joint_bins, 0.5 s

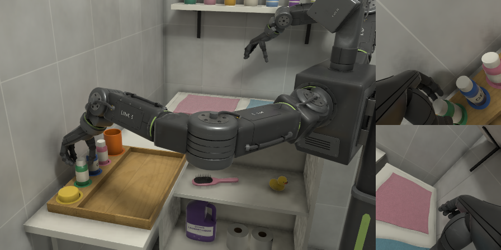R joints -3 130 10 113 110 -48 33, 482 -332 234, 0 0 -100, 100 0 0, 81, tips 13 -10 103, 18 89 104, 3 90 105, -11 90 102, -24 88 86. L joints 118 83 -117 89 74 -59 33, 521 542 93, 0 0 -100, -92 -39 0, 35, tips 12 -14 104, 19 -62 106, 3 -62 105, -11 -56 102, -23 -58 92. Torso joints 643. Base. Camera -192 1007 538, 56 -73 -39, -79 -62 2

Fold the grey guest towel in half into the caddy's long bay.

128 128 128 128 128 128 128 255 128 128 128 128 128 128 128 128 128 128 128 128 128 128 128 134 117 146 173 132 104 144 139 128 128 128 128 127 128 128 127 128 128 122 128 128 125 128 128 128 128 128
